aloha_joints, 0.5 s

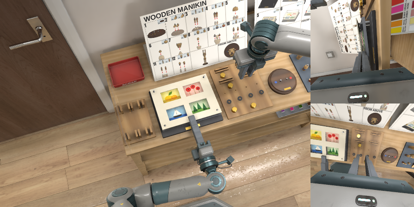R joints 103 44 -108 98 98 -80 51, 629 -274 168, 0 0 -100, 1 -100 0, 22. L joints 35 11 -93 109 -52 -97 -4, 553 -49 51, 100 1 -8, -8 0 -100, 2. Torso joints 667. Base. Camera 218 136 1233, 35 -5 -94, -28 -96 -5
[0.613, 0.189, -1.622, 1.894, -0.903, -1.701, -0.074, 0.02, 1.793, 0.766, -1.886, 1.706, 1.711, -1.390, 0.894, 0.17, 0.667, 0.000, 0.000, 0.000]

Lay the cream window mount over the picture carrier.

[0.612, 0.189, -1.624, 1.890, -0.910, -1.699, -0.067, 0.13, 1.793, 0.765, -1.886, 1.706, 1.711, -1.390, 0.895, 0.17, 0.667, 0.000, 0.000, 0.000]
